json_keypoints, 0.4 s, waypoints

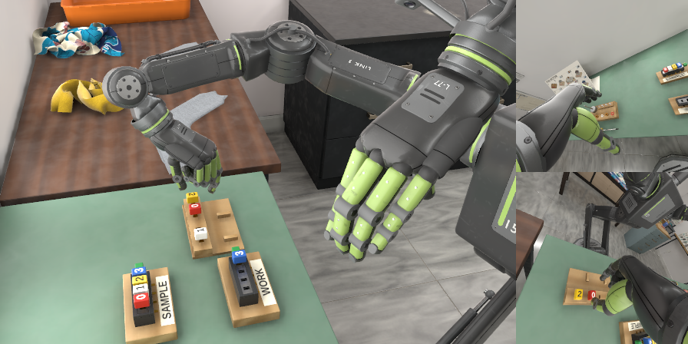R 410 -474 89, 1 1 -100, -74 67 0, 24, tips 15 20 124, 15 74 126, 6 44 74, -10 40 66, -22 39 60. L 425 -40 344, 0 0 -100, -100 0 0, 96, tips 15 12 123, 21 -106 124, 4 -106 125, -13 -107 122, -28 -104 102. Base. Camera 731 193 649, -46 -67 -59, -83 56 1
{"right": {"points": [408.9, -474.7, 208.9, 426.1, -488.5, 89.0, 393.7, -459.2, 88.9], "thumb": [14.6, 20.1, 124.3], "index": [15.2, 74.0, 125.7], "middle": [6.0, 43.6, 73.8], "ring": [-9.8, 40.3, 65.8], "little": [-21.5, 39.0, 59.6]}, "left": {"points": [424.7, -40.3, 464.0, 366.6, -40.0, 344.0, 482.6, -40.0, 343.9], "thumb": [15.0, 12.0, 123.1], "index": [21.1, -105.6, 124.2], "middle": [4.0, -106.2, 125.3], "ring": [-12.6, -106.9, 121.5], "little": [-28.2, -104.4, 102.2]}, "base": [0.0, 0.0, 0.000]}

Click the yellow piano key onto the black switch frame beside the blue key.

{"right": {"points": [406.8, -502.3, 189.7, 427.1, -509.9, 69.7, 386.4, -494.3, 69.7], "thumb": [14.6, 20.2, 124.3], "index": [14.3, 74.2, 125.8], "middle": [6.0, 43.8, 73.9], "ring": [-9.8, 40.4, 65.8], "little": [-21.7, 39.8, 59.2]}, "left": {"points": [424.8, -39.7, 464.1, 366.8, -39.5, 344.1, 482.8, -39.5, 344.1]}, "base": [-0.2, 0.0, 0.000]}
